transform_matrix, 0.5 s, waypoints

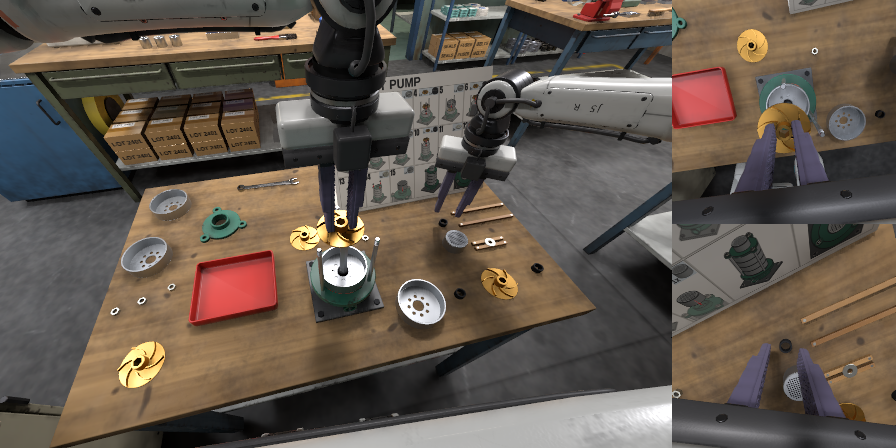R 522 -323 57, 0 0 -100, -46 -89 0, 36. L 385 -46 215, 0 1 -100, 8 -100 -1, 21. Base. Head -7 50. Camera 146 -10 496, 63 -8 -77, -12 -99 0
right matrix: 0.889 -0.457 -0.003 0.522 -0.457 -0.889 -0.002 -0.323 -0.002 0.004 -1.000 0.057; gripper: 0.036
left matrix: 0.997 0.080 -0.003 0.385 0.080 -0.997 0.008 -0.046 -0.002 -0.008 -1.000 0.215; gripper: 0.021
base: 0.000 0.000 0.000
head: -0.122 0.879

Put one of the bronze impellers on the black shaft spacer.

right matrix: 0.889 -0.457 -0.004 0.522 -0.457 -0.890 -0.002 -0.322 -0.002 0.003 -1.000 0.058
left matrix: 0.996 0.084 -0.004 0.390 0.084 -0.996 -0.001 -0.052 -0.004 0.000 -1.000 0.201; gripper: 0.019
